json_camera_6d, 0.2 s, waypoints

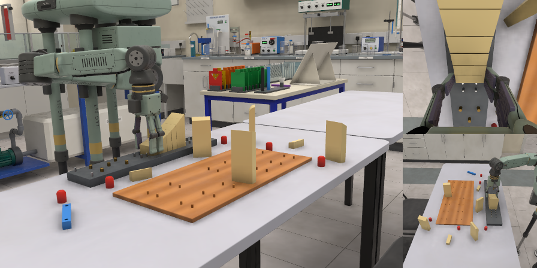R -154 31 1178, 4 97 22, 76 12 -64, 61. Base. Camera 1081, -4 -98 -22
{"arm": {"position": [-0.154, 0.031, 1.178], "rotation": [0.648, -0.196, 0.736, 0.761, 0.115, -0.639], "gripper": 0.061}, "base": [0.000, 0.000, 0.000]}

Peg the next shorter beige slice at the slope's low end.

{"arm": {"position": [-0.154, 0.031, 1.178], "rotation": [0.657, -0.191, 0.729, 0.753, 0.120, -0.647], "gripper": 0.067}, "base": [0.000, 0.000, 0.000]}
